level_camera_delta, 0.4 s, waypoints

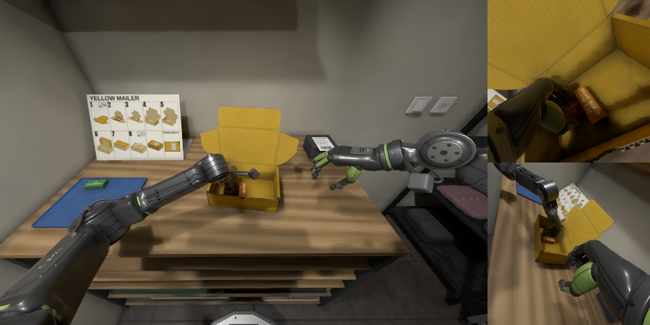R 226 331 317, -21 97 14, -78 -25 58, 40, tips 15 19 124, 21 73 126, 4 74 126, -12 75 122, -28 76 109. L -48 485 423, 0 100 1, -12 1 -99, 36, tips 14 -18 124, 21 -69 125, 4 -69 125, -13 -68 122, -28 -65 109. Base. Head 0 40. Camera 502, 0 64 77, 100 0 0

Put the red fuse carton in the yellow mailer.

R500500500500500500501t500500500i500500500r500500500l500500500 L500502499500500500520t501509500i500486500m500486500r500487500l500485500 B500501500 E503501
